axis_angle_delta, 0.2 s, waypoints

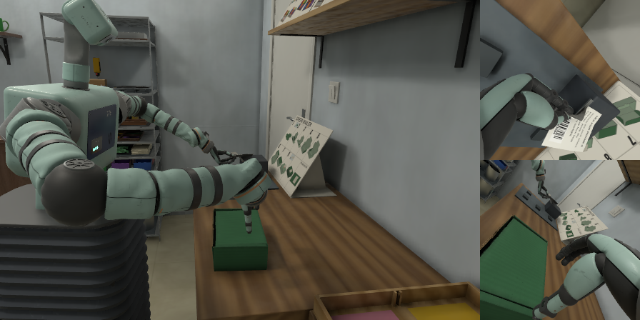R 519 -165 938, 6 31 -95, 19 93 31, 68, tips 9 -10 103, 18 71 105, 4 71 105. L 458 564 886, 99 14 0, 0 0 100, 0, tips 11 -37 103, 19 -38 104, 4 -41 105. Camera 490 -896 1276, 0 96 -27, 100 1 2

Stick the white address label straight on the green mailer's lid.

right position: 0.0 0.0 0.0; gripper: 6.8; thumb: 0.0 0.0 0.0; index: 0.0 -0.1 0.0; middle: 0.1 0.0 0.0
left position: -0.4 -0.3 0.9; thumb: 0.5 -1.3 -0.5; index: -0.2 0.7 -0.3; middle: 0.0 0.6 -0.3
